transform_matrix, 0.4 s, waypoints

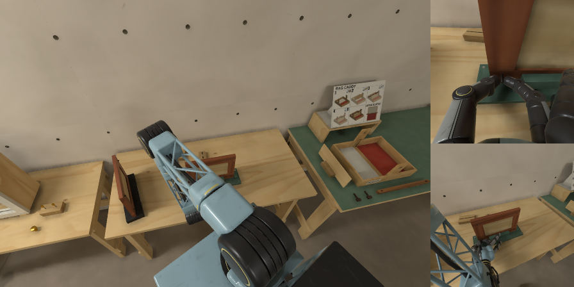R 615 -115 59, 78 -41 -47, -47 -89 0, 4, tips 0 -15 176, 30 121 160, 0 13 178, -30 119 162. Camera 4 157 1179, 54 -39 -74, -59 -81 0
matrix: 0.410 -0.465 0.784 0.615 -0.219 -0.885 -0.411 -0.115 0.885 -0.004 -0.465 0.059; gripper: 0.004; thumb: 0.000 -0.015 0.176; index: 0.030 0.121 0.160; middle: 0.000 0.013 0.178; ring: -0.030 0.119 0.162

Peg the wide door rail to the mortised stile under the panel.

matrix: 0.418 -0.464 0.781 0.615 -0.221 -0.886 -0.408 -0.114 0.881 -0.002 -0.473 0.060; gripper: 0.008; thumb: 0.000 -0.017 0.176; index: 0.030 0.121 0.161; middle: 0.000 0.015 0.178; ring: -0.030 0.118 0.163
